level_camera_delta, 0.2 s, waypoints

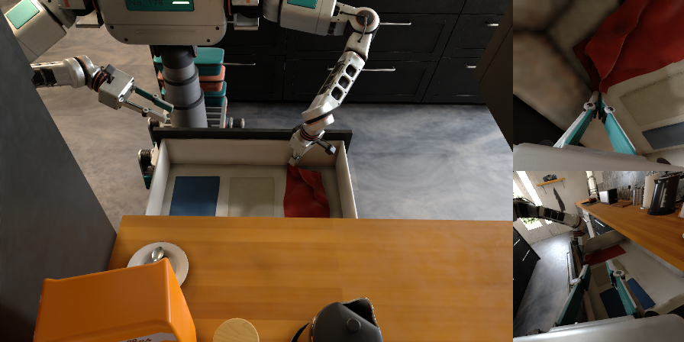R -273 756 847, 90 36 -25, -27 2 -96, 36. L 139 1018 884, -18 97 19, -71 1 -71, 1. Camera 1791, 0 77 63, 100 0 0

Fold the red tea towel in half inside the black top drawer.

R500500500500500501500 L499504498499500500499
